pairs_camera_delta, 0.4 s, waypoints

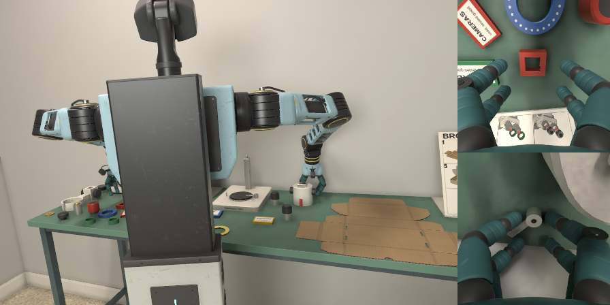R 358 163 1376, 11 93 36, -98 3 22, 25, tips 19 -21 132, 19 20 131, -19 21 131, -19 -20 131. L -464 171 1381, 7 98 20, -88 -3 46, 60, tips 19 38 131, 19 -38 131, -19 -38 131, -19 38 131. Base. Camera 1262, -7 -98 -20

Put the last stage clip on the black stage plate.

R: position x=+0 y=+0 z=+0 rotation rx=+0.6 ry=+0.0 rz=+0.0 grip=-25 thumb thumb_x=+0 thumb_y=+11 thumb_z=+0 index index_x=+0 index_y=-8 index_z=+0 middle middle_x=+0 middle_y=-8 middle_z=+0 ring ring_x=+0 ring_y=+10 ring_z=+0 | L: position x=+0 y=+0 z=+0 rotation rx=+0.2 ry=-0.7 rz=-0.1 grip=+1 thumb thumb_x=+0 thumb_y=+0 thumb_z=+0 index index_x=+0 index_y=+1 index_z=+0 middle middle_x=+0 middle_y=+0 middle_z=+0 ring ring_x=+0 ring_y=+0 ring_z=+0 | base forward=+0 left=+0 turn_left=+0.0
